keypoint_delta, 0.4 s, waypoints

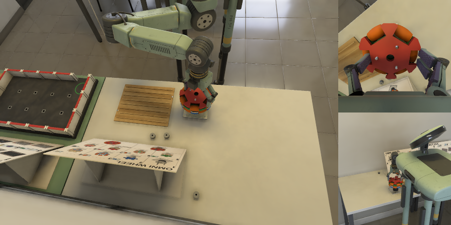R 36 723 464, -1 100 0, 77 1 -64, 108. Base. Camera 838, -10 88 47, 99 12 0

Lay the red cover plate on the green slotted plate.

R498501502509501495494500506 B499500500
